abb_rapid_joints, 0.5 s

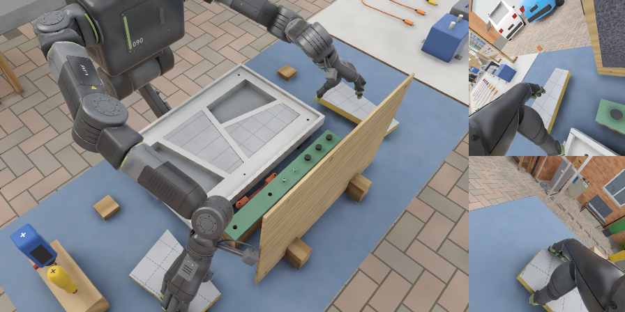R joints 97 19 -123 35 -101 77 -79, 681 -375 41, 0 -1 -100, 18 -98 1, 92, tips 16 -9 124, 21 100 126, 4 98 125, -13 98 122, -28 96 107. L joints 62 33 -40 94 19 -115 75, 575 297 113, -1 0 -100, -60 -80 1, 96, tips 15 16 120, 21 -110 122, 4 -111 123, -12 -112 119, -28 -108 99. Torso joints 225. Base. Camera 925 -498 904, -42 43 -80, 71 70 0
T_ROB_R: MoveAbsJ [97.2,19.3,-122.5,35.3,-100.7,77.3,-78.6], vmax, fine, tool0;
T_ROB_R: g_MoveTo 92.4;
T_ROB_R: Set_thumb [16.3,-8.7,123.7];
T_ROB_R: Set_index [20.6,99.8,126.0];
T_ROB_R: Set_middle [4.0,97.6,125.0];
T_ROB_R: Set_ring [-12.9,97.8,121.6];
T_ROB_R: Set_little [-27.9,95.8,106.6];
T_ROB_L: MoveAbsJ [62.2,32.7,-40.2,94.2,19.4,-114.9,75.3], vmax, fine, tool0;
T_ROB_L: g_MoveTo 96.0;
T_ROB_L: Set_thumb [15.1,16.5,120.4];
T_ROB_L: Set_index [20.9,-110.0,122.0];
T_ROB_L: Set_middle [3.9,-110.8,123.1];
T_ROB_L: Set_ring [-12.2,-111.5,119.1];
T_ROB_L: Set_little [-28.1,-108.3,98.9];
Set_torso [225.2];
Set_base [0.0,0.0,0.0];

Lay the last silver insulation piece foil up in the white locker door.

T_ROB_R: MoveAbsJ [97.5,19.5,-122.5,35.8,-100.7,77.4,-78.4], vmax, fine, tool0;
T_ROB_R: g_MoveTo 77.1;
T_ROB_R: Set_thumb [14.6,14.6,126.7];
T_ROB_R: Set_index [20.6,91.3,128.0];
T_ROB_R: Set_middle [4.6,87.6,125.0];
T_ROB_R: Set_ring [-12.6,92.9,122.1];
T_ROB_R: Set_little [-27.9,96.1,107.1];
T_ROB_L: MoveAbsJ [70.5,24.5,-40.0,60.0,9.7,-110.0,87.2], vmax, fine, tool0;
T_ROB_L: Set_thumb [15.2,16.2,120.6];
T_ROB_L: Set_middle [3.9,-111.0,123.1];
T_ROB_L: Set_ring [-12.2,-111.6,119.1];
Set_base [0.1,0.0,0.0];
